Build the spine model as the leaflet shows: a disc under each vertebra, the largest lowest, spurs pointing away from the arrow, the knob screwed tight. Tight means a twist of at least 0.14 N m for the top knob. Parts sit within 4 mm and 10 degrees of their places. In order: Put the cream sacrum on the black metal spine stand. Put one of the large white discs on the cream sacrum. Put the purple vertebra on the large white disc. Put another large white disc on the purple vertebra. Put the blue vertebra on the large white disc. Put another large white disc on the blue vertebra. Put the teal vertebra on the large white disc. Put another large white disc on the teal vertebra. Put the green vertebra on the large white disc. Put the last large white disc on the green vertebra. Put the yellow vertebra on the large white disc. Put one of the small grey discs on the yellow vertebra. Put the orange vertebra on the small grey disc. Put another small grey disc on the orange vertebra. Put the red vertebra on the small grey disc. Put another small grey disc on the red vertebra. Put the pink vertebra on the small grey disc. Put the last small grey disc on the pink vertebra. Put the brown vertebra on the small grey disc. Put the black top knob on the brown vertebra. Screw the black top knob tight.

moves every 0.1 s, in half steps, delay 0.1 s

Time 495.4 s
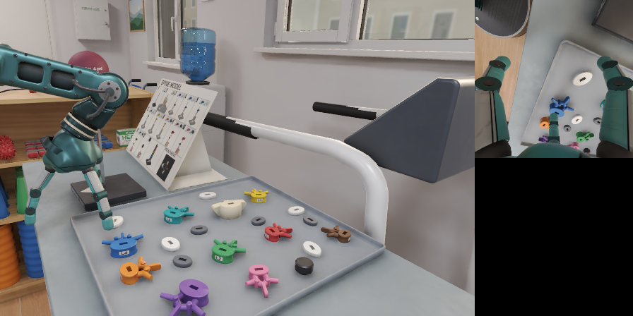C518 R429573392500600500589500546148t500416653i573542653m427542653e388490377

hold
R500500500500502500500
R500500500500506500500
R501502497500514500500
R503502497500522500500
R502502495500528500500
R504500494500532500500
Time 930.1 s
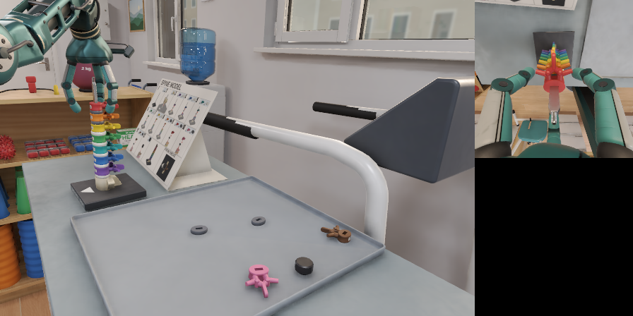C518 R420529443500600501512501401086t500444659i544526658m459524658e411499366

Rt500480495i523513494m475514494
hold
hold
Rt500497499
hold
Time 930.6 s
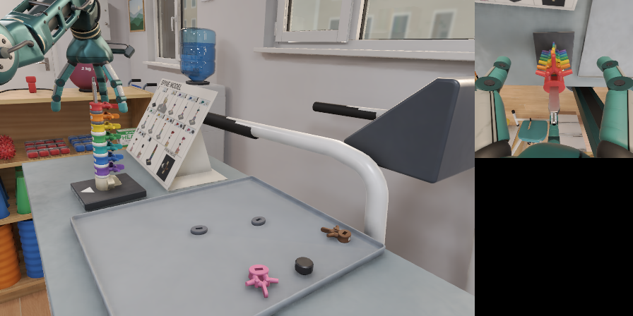C518 R420529443500600501511500401148t500416653i573542652m427542653e412499366

R504496499
R511490496t500501500
R527482487
R546474480
R546476480
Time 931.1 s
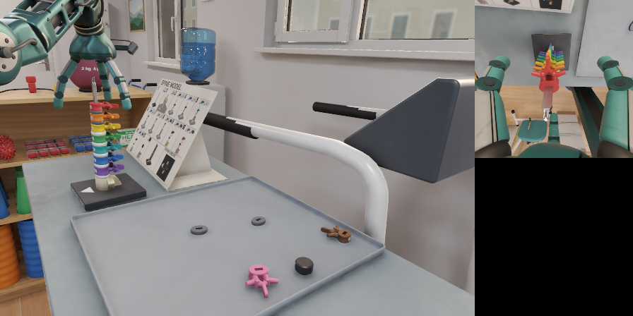C518 R423526441500600501512501401148t500415653i573542652m427542652e413499366

R525486488
hold
hold
hold
hold
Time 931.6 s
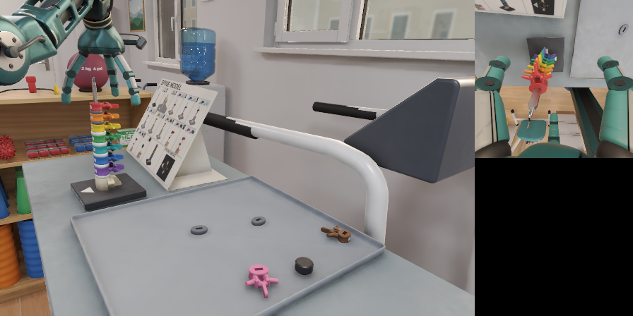C518 R428523439500600501512501401148t500416653i573542652m427542652e416499366

R539496483t500503500i497498500m503498500
R575494467t500508500i492496500m508496500
R591504459500498500500t500512500i489494500m511494500
R587522458t500511500i490494500m510494500
R581540461500496500500t500508500i490494500m510494500
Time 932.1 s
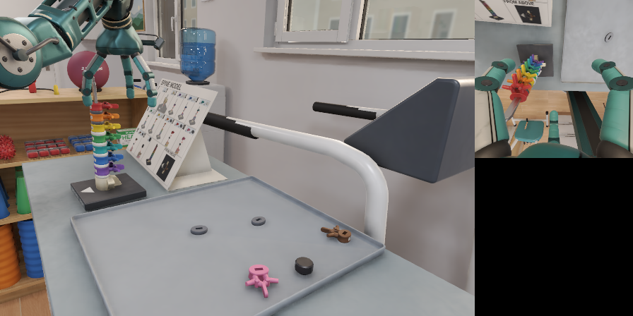C518 R443524432500600500512500401131t500426653i564537653m436537653e422500363

R576552463500496500500t500505500i490494500m510494500
R566560460500496500500t500505500i490494500m510494500
R562564459499496498500t500506500i490494500m510494500
R556568457499496498500t500507500i490494500m510494500
R551570455500494500500t500508500i490494500m510494500
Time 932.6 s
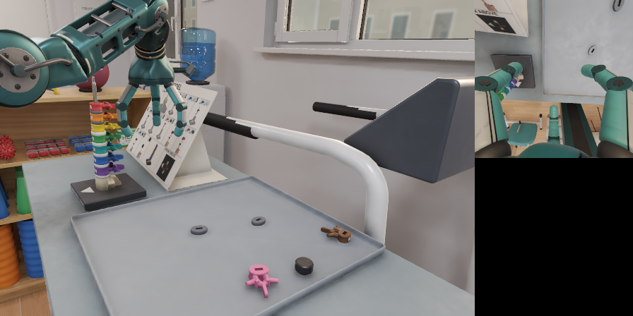C518 R461539422500600500516500401102t500436653i549528653m451528653e429504353

R551574453500494500500t500509500i490494499m510494499
R549576456500496500500t500509500i490494494m510494494
R549576456500496500500t500509499i490494489m510494489
R549574454500494500500t500508499i489494485m511494485
R549574454t500511495i490494489m510494489
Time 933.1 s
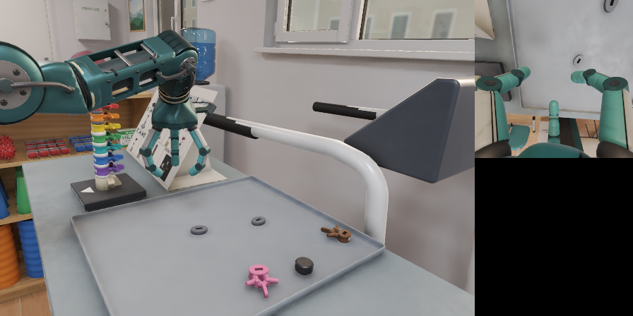C518 R473556411500600500520500402071t500448653i535520647m465520647e433507345

R546574457501496497500t500512492i491495494m509495494
R541568463t500511489i497498498m503498498
R535560469t500512488i497498500m503498500
R525542482500500500500t500511492
R515528490t500509496
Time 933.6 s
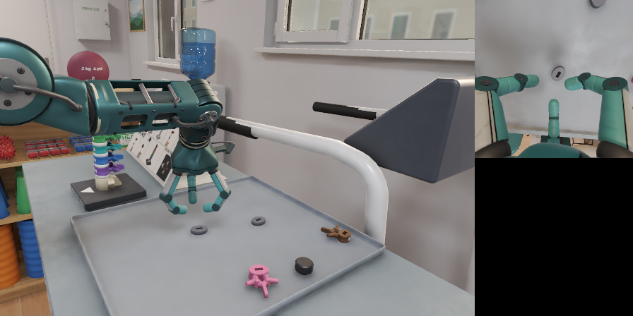C518 R485576400500600500523500403042t500467639i524514636m476514636e438506341

R507512495t500499503i494497497m506497497
R503504497t500494503i499500500m501500500
Rt500499499
Rt500507496i499500500m501500500
Rt500506497i501501500m499501500
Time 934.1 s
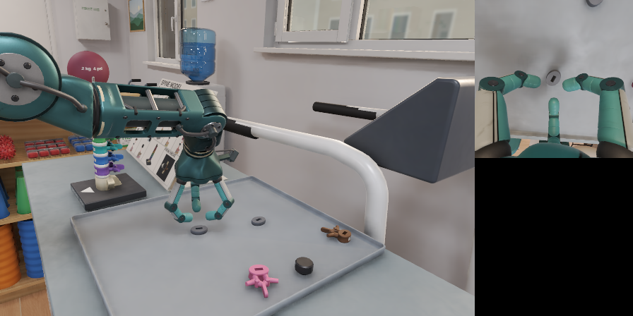C518 R487579399500600500523500403037t500469638i521512636m479512636e441505341

hold
hold
R500502500t500499500i502501500m498501500
R501506502
R503514501
R503520501
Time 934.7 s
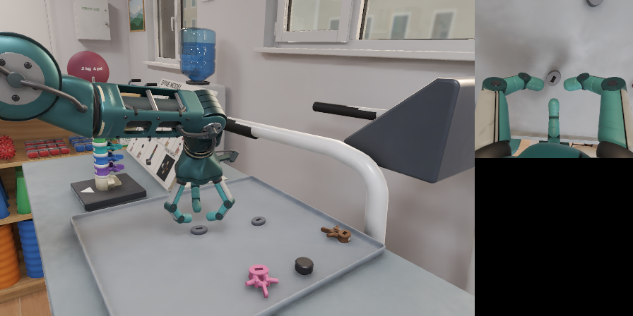C518 R487579399500600500523500403036t500473636i523513636m477513636e441505342

R503522501
R501522502
R501522502
R500522500
R498516501
